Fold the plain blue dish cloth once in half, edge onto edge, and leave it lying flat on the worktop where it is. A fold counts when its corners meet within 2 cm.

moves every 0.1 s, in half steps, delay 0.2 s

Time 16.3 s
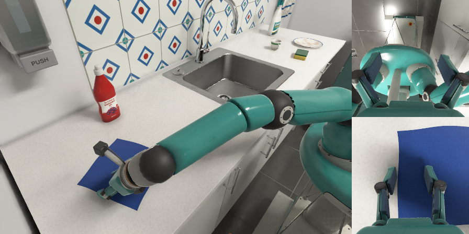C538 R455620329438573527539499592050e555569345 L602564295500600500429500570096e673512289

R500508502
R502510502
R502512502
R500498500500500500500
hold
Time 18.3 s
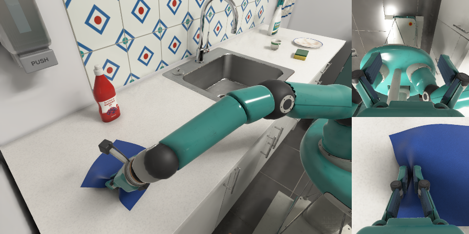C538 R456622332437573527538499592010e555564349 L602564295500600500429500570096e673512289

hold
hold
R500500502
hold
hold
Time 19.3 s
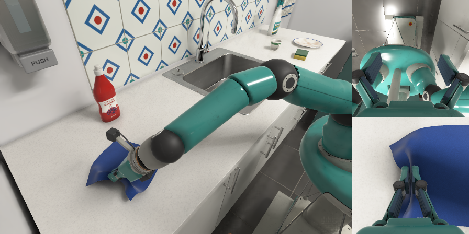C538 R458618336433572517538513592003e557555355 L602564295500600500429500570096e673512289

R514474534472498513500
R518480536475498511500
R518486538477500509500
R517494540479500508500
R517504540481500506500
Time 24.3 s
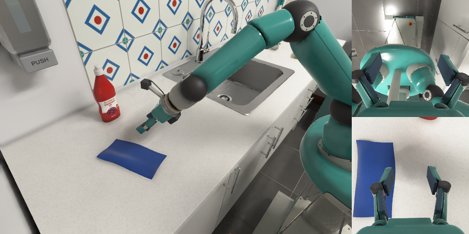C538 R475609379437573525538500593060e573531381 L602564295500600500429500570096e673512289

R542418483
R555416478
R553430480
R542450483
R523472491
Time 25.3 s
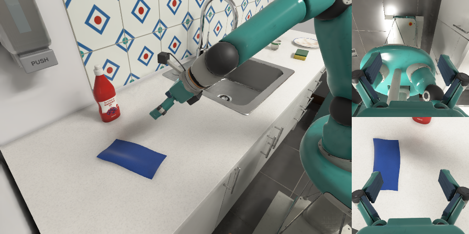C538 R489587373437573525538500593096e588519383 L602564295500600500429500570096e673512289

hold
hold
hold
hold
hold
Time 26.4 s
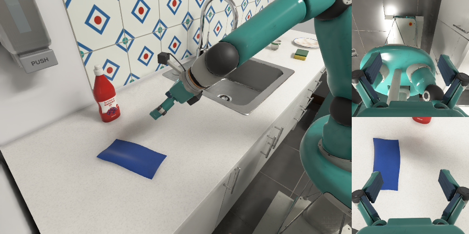C538 R489587373437573525538500593096e588519383 L602564295500600500429500570096e673512289

done
